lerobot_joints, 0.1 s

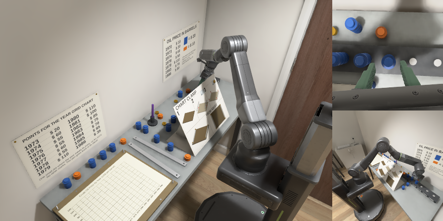R joints 39 59 55 16 55 -54, 592 -442 89, 30 5 -95, 13 -99 -1, 50. Torso joints 455. Base. Camera -81 882 1011, 46 -63 -62, -80 -60 1
{"j1.pos": 38.6, "j2.pos": 58.6, "j3.pos": 55.0, "j4.pos": 15.7, "j5.pos": 55.2, "j6.pos": -53.7, "grip.pos": 45, "t1.pos": 455.1, "forward.pos": 0.0, "left.pos": 0.0, "turn_left.pos": 0.0}

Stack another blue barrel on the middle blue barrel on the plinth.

{"j1.pos": 41.1, "j2.pos": 55.8, "j3.pos": 60.2, "j4.pos": 21.2, "j5.pos": 54.6, "j6.pos": -68.0, "grip.pos": 45, "t1.pos": 455.2, "forward.pos": 0.1, "left.pos": -0.1, "turn_left.pos": 0.0}
